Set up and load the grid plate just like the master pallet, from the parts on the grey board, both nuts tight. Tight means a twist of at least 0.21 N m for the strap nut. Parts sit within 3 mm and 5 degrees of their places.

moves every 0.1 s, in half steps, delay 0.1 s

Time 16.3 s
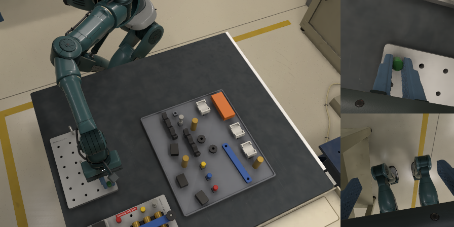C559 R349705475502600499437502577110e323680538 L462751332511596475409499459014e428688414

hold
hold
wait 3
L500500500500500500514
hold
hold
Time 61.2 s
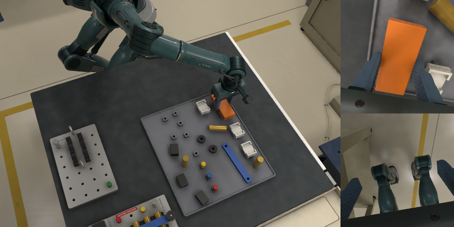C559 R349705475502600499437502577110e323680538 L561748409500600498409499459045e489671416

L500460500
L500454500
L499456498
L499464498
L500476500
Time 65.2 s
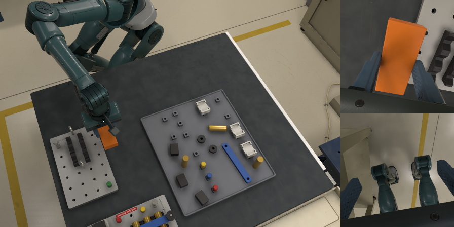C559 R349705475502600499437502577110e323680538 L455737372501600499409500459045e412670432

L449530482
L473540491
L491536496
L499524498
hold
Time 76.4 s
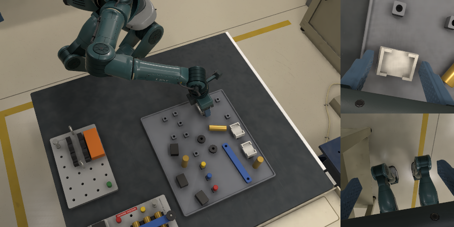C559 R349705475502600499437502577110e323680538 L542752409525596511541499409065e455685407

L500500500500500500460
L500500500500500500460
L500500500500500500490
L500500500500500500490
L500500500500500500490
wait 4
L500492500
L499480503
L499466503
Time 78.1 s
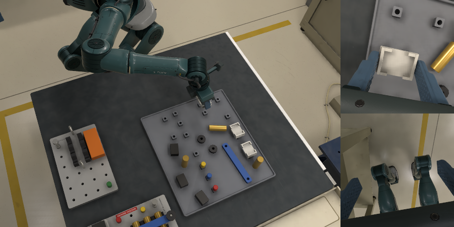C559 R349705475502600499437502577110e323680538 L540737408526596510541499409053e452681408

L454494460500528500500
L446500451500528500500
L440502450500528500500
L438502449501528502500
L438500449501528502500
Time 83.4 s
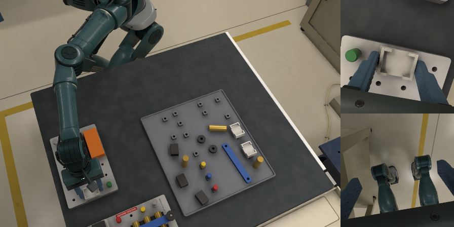C559 R349705475502600499437502577110e323680538 L448752326511596475409500460053e429694412

L499504498
L502504499
hold
hold
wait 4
L502502499500500500514
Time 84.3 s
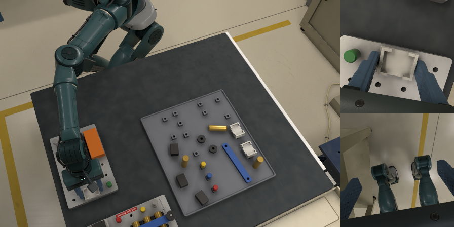C559 R349705475502600499437502577110e323680538 L448753326510596475408499460053e429695412

L502502499500500500508
hold
hold
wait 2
L498490501
L498478501
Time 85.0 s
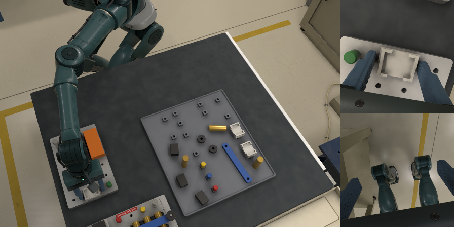C559 R349705475502600499437502577110e323680538 L449753326510596475409499460061e430695412

L498462501
L501450502
L510438505
L521434511
L542452521
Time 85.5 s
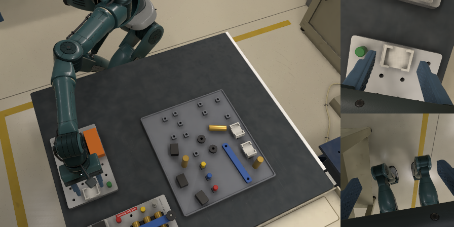C559 R349705475502600499437502577110e323680538 L449742327510596475408499460061e429689413

L563476529499500498500
L573492534e490470514
L575496533497500499500
L574500532
L576502530
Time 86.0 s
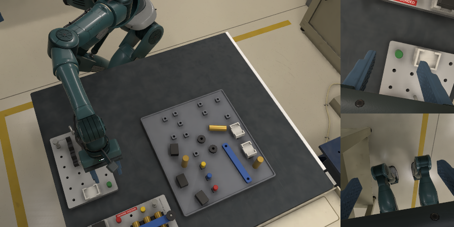C559 R349705475502600499437502577110e323680538 L465735335511596473408499460061e427680416

L576502530499498498500
L576500530
L574500532499500498500
L577498532499500498500
L575498533
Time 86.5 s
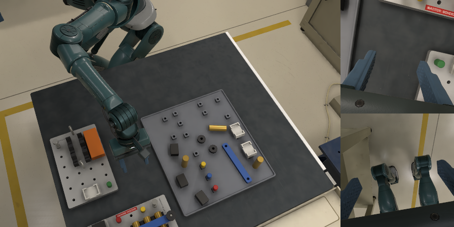C559 R349705475502600499437502577110e323680538 L486735343511595472409499459061e431676416

L574496532499500498500
L575498533497500499500
L576498535
L578498534499500498500
L577498532
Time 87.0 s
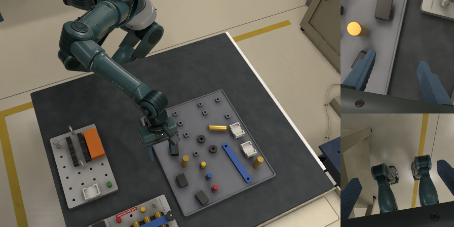C559 R349705475502600499437502577110e323680538 L506734353512595470409499460061e440671414

L575498533499498498500
L572498535
L572498535497500499500
L573498534
L574500532
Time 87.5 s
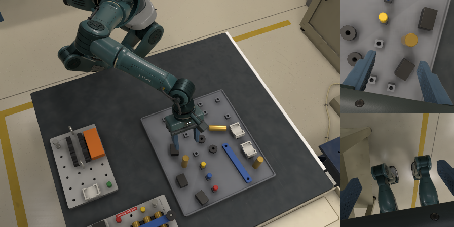C559 R349705475502600499437502577110e323680538 L526734363513594469409499459061e453668413

L574500532499500498500
L575500533
L575498533497500499500
L576500535
L576500535499500498500
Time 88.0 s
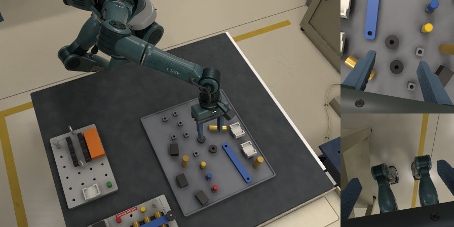C559 R349705475502600499437502577110e323680538 L547733372513594468409499459061e469668412

L573498534498500497500
L572500533
L571510531497498499500
L565524528
L543536520
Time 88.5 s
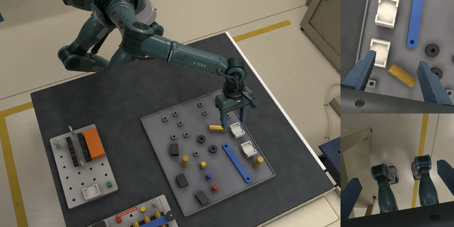C559 R349705475502600499437502577110e323680538 L567734382514593466409499459061e485671415

L518544510
L505538504
L501528502
L500514500
hold
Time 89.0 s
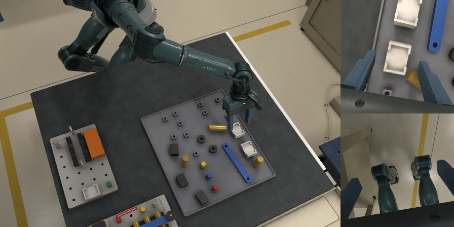C559 R349705475502600499437502577110e323680538 L573744385514593466409499459061e492676415

hold
L500502500500500500487
L500504500
L502508499
L501512497
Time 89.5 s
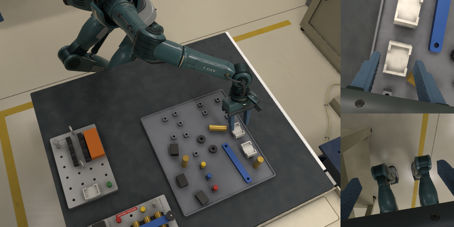C559 R349705475502600499437502577110e323680538 L573745385515593466409499459048e492676415

L499516498
L499516498
L499516498
L501516497
L501516497
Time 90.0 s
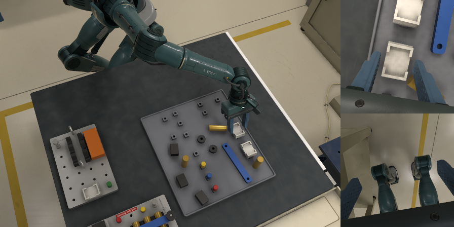C559 R349705475502600499437502577110e323680538 L573749384515593466409499459048e493677415

L499512498
L500508500
L500506500
hold
hold
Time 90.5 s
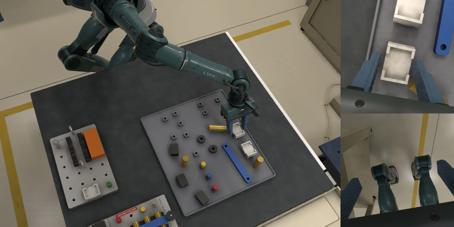C559 R349705475502600499437502577110e323680538 L573752384515593466409499459048e493678415

hold
L500500500500502500460
L500500500500502500460
L500500500500500500460
L500500500500500500463
hold
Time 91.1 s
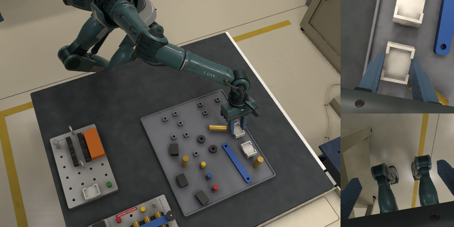C559 R349705475502600499437502577110e323680538 L573752384514593466409499459036e493678415

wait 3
L499490498
L499478498
L499464498
L499452498
L493438497
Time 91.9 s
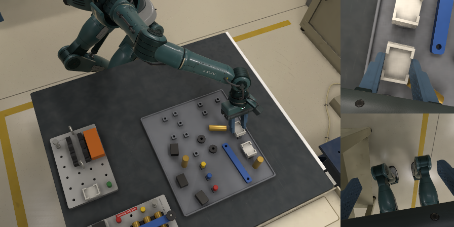C559 R349705475502600499437502577110e323680538 L573747384514593466409499460036e492677415

L481430493
L460448485
L443472477
L432492474
L428500472
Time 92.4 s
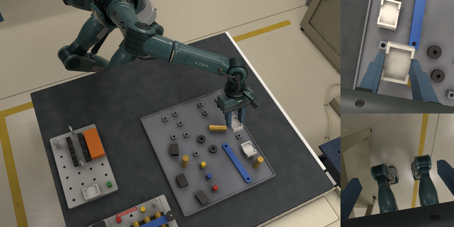C559 R349705475502600499437502577110e323680538 L565733380515593466409499460036e483670414

L428502472
L428502472
L427500470
L427500470500500500500
L428500472
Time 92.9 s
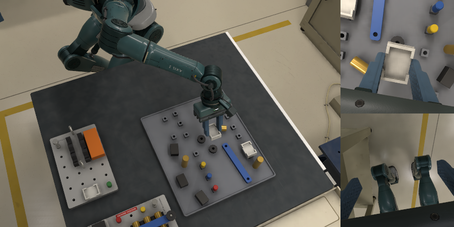C559 R349705475502600499437502577110e323680538 L545734372515593466409500460036e466667413

L428502472
L429502474
L426502473
L426500473
L428500472
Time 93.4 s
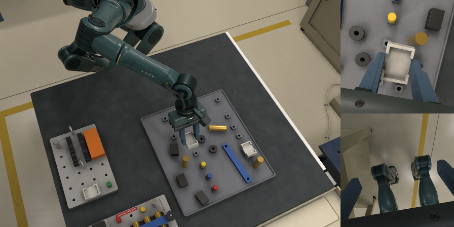C559 R349705475502600499437502577110e323680538 L525734364515593466409500459036e450666414

L427502470
L427502470
L427500470
L429498469
L429500469
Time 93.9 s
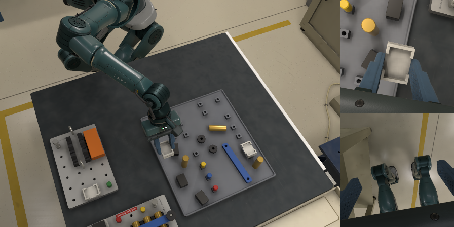C559 R349705475502600499437502577110e323680538 L505734356515593466409500459036e436669416

L427500470
L425498471
L427496470
L429498469
L430500468
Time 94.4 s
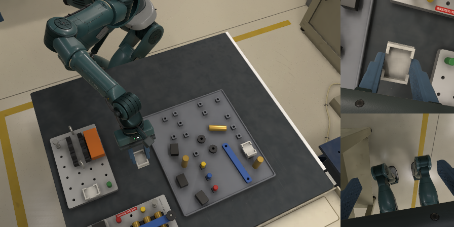C559 R349705475502600499437502577110e323680538 L486734347515593466409500459036e426673419

L429500469
L428502472
L425500471
L424500472
L426500473
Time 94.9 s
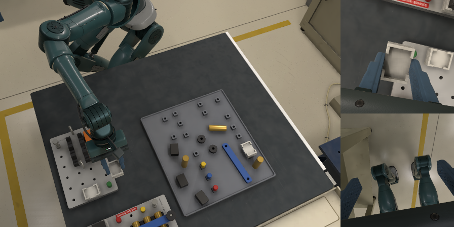C559 R349705475502600499437502577110e323680538 L466734338515593466409500459036e420679421

L431500472
L431500472
L428500472
L428502472
L431508472
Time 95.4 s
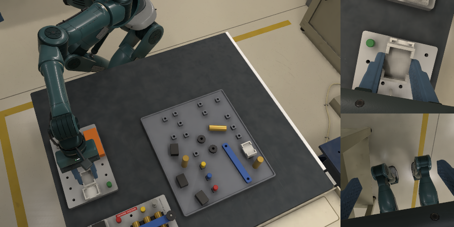C559 R349705475502600499437502577110e323680538 L446734330515593466409500459036e418684420

L443528477
L459550483
L479556489
L493550497
L500538500
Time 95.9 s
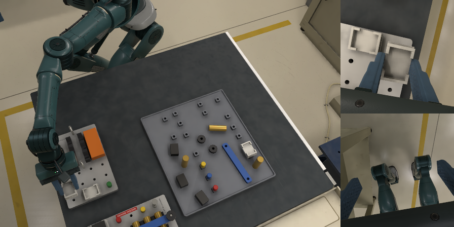C559 R349705475502600499437502577110e323680538 L433743325515593466409500459036e421692417

L500526500
L500512500
hold
hold
hold
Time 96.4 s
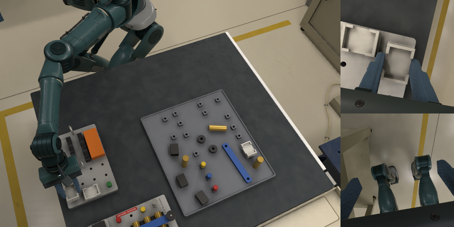C559 R349705475502600499437502577110e323680538 L433749325515593466409499459036e421695417

hold
L497502499
hold
L497502499
hold
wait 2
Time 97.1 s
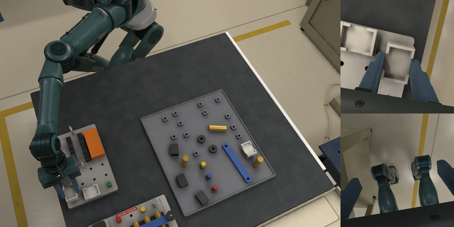C559 R349705475502600499437502577110e323680538 L432750325515593466409499460036e421696417

hold
L503502501
hold
L501504502
L500506500
L500508500
L501508502
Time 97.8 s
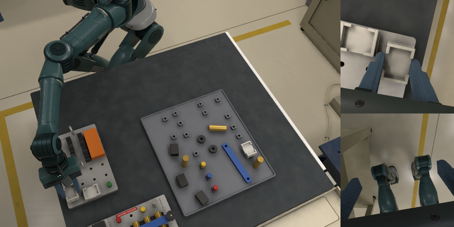C559 R349705475502600499437502577110e323680538 L433750325514593466409499459036e421696417

L501506502
L501506502
L500506500
L500504500
L500502500
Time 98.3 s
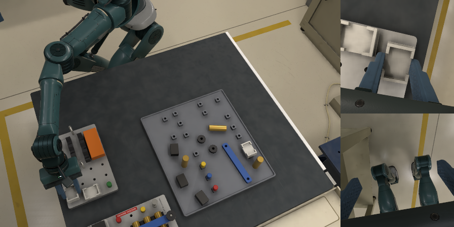C559 R349705475502600499437502577110e323680538 L433753325514593466409499460036e420697417

L500502500
hold
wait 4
L500502500500500500514
L500502500500500500506
hold
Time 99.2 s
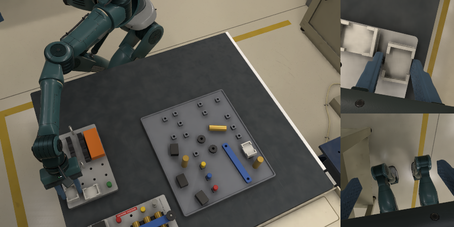C559 R349705475502600499437502577110e323680538 L433753325514593466409499459044e420697417

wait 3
L500492500
L502480499
L501462497
L499450498
L503438501
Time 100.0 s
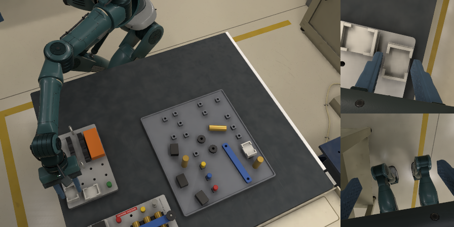C559 R349705475502600499437502577110e323680538 L433749325514593466409499460042e421695417

L511432503
L534444509
L557466516499500498500
L571484519
L575494519
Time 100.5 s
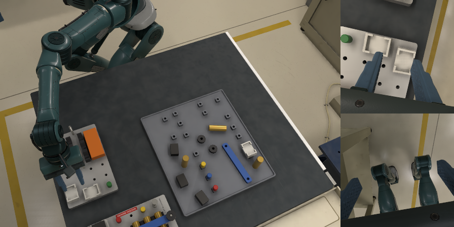C559 R349705475502600499437502577110e323680538 L440734327515593465409499459042e420686419

L578500519
L577500518497500499500e508476502
L577498518
L577496521
L577496518499500498500
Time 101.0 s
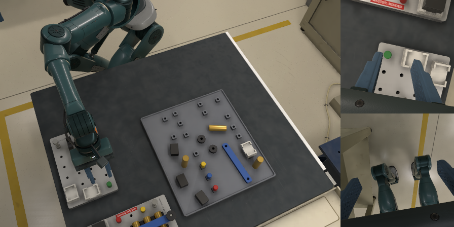C559 R349705475502600499437502577110e323680538 L460733332515592464408499460042e422680420

L577498518
L577500521499498498500
L575500522
L575500519499500498500
L579500517
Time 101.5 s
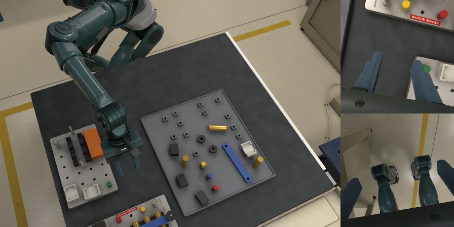C559 R349705475502600499437502577110e323680538 L481733338516592463409499459042e428676418

L578500519497500499500
L578500522
L575498519
L574500517499500498500
L574500517
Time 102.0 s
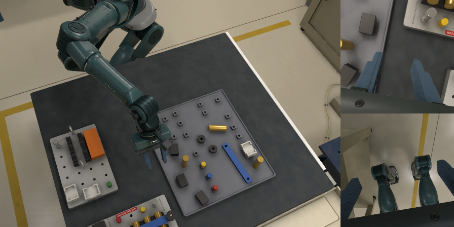C559 R349705475502600499437502577110e323680538 L503732344516591462409499460042e438672414

L578498519
L578496519497498499500
L577498521
L575498519
L574498517
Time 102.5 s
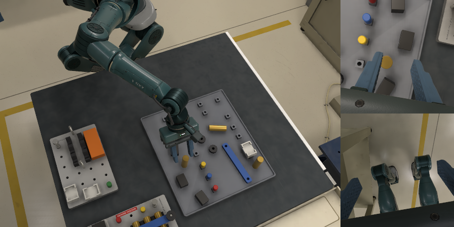C559 R349705475502600499437502577110e323680538 L523732349517590461409499459042e452670412

L574498517499500498500
L576498516
L578500519497500499500
L577500521497500499500
L577498521
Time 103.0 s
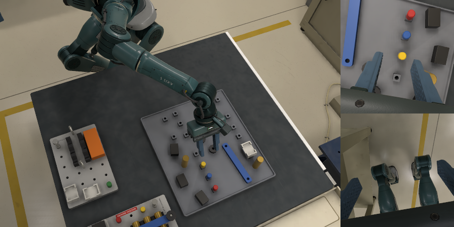C559 R349705475502600499437502577110e323680538 L544732355517590460409499459042e468671411

L577498521499500498500
L578500519497500499500
L578500519497500499500
L577500518
L574504517499500498500
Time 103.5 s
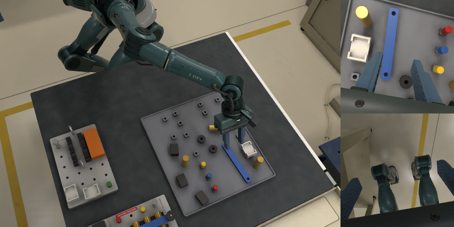C559 R349705475502600499437502577110e323680538 L565731361518589458409499459042e487675414

L566522515
L552540512497500499500
L533550508
L511548503
L502536499
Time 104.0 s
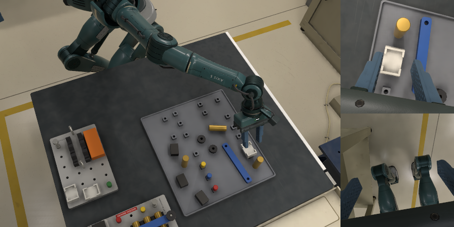C559 R349705475502600499437502577110e323680538 L581739365518589458409499460042e502684418

L500522500
L500510500
hold
L500500500
hold
L500500500500500500506
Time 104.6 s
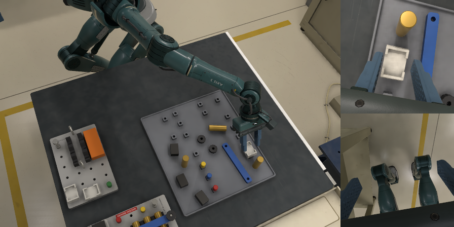C559 R349705475502600499437502577110e323680538 L581745365518589457409499460042e502686418

L500504500
L500506500
L500510500
L501514502
L501518502500498500500
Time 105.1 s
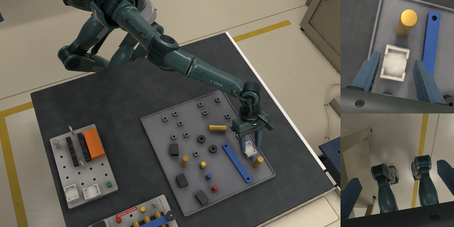C559 R349705475502600499437502577110e323680538 L581746365518589457409499460048e502686418

L501518502
L501516502
L501514502
L500512500
L500508500
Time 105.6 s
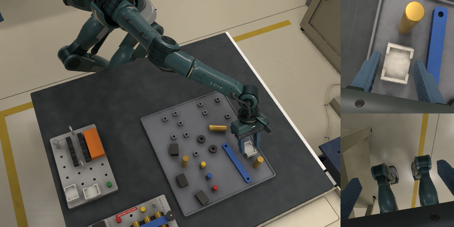C559 R349705475502600499437502577110e323680538 L581751365519589457409499459048e503688418

hold
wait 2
L500500500500500500460
L500500500500500500460
L500500500500500500460
L500500500500500500462
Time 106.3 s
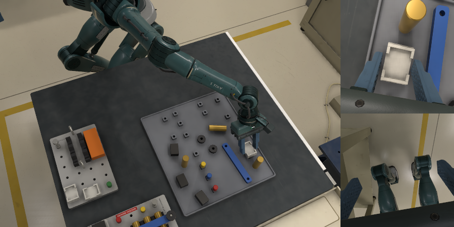C559 R349705475502600499437502577110e323680538 L581751365519589457409499459038e503688418

hold
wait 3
L500490500
L500480500
L499464498
L497450499
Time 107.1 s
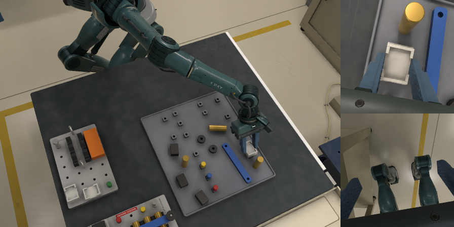C559 R349705475502600499437502577110e323680538 L581749365518589457409499459036e503687418

L480442498
L460442497
L439450493
L427464493
L421476495
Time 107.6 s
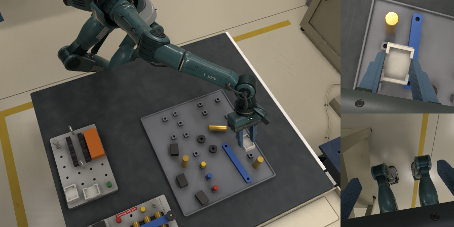C559 R349705475502600499437502577110e323680538 L573735364519588457409499459036e493678415

L421482495
L420490493
L419498492
L418502490
L418502490
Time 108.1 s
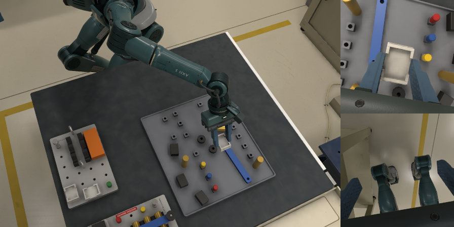C559 R349705475502600499437502577110e323680538 L551731362519588457409500459036e472668413

L419504487
L420504486
L422504488
L421504491
L423504489
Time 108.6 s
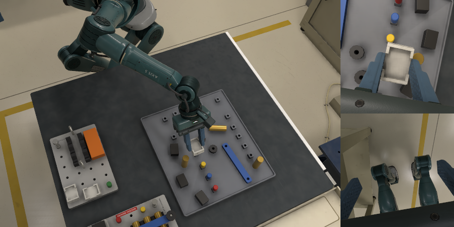C559 R349705475502600499437502577110e323680538 L529732358519588457409499459036e453665414

L422504488
L419502487
L419502487
L422502488
L422502488
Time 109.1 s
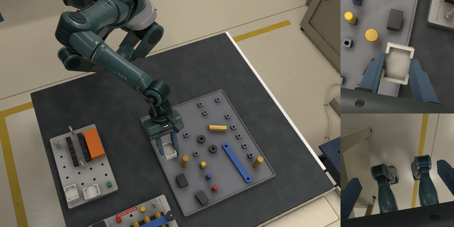C559 R349705475502600499437502577110e323680538 L508733354519588457409499459036e436666418

L420502486500502500500
L418502485
L417502488
L418502490
L420504489
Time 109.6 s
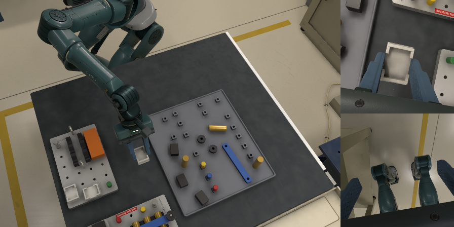C559 R349705475502600499437502577110e323680538 L486734351519588457409500459036e421670424

L419504487
L419502487
L421506491
L431524491
L447546491
